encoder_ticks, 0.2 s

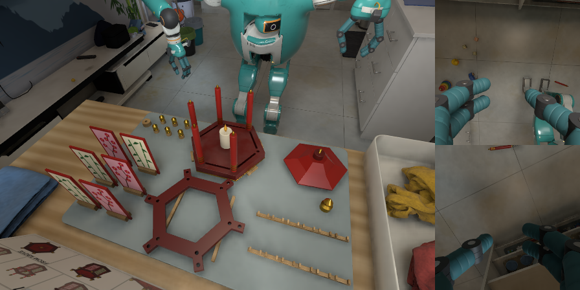R joints 98 100 -80 132 92 -73 -14, 387 -318 806, 0 0 -100, 37 93 0, 34, tips 0 -26 145, 12 25 147, -12 25 147. L joints 130 99 -81 111 -68 100 -48, 438 344 1002, 0 0 -100, 1 -100 0, 40, tips 0 29 145, 12 -28 147, -12 -28 147. Torso joints 369. Base. Camera 1210 192 1340, -62 -27 -74, -33 94 -7
3168,3187,1137,3545,3090,1222,1894,34,0,-26,145,12,25,147,-12,25,147,3524,3177,1129,3313,1276,3182,1507,40,0,29,145,12,-28,147,-12,-28,147,369,0,0,2048

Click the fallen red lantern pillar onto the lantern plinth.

3130,3195,1120,3563,3048,1260,2011,34,0,-26,146,12,25,147,-12,25,147,3524,3177,1129,3313,1276,3182,1507,40,0,29,145,12,-28,147,-12,-28,147,369,0,0,2048
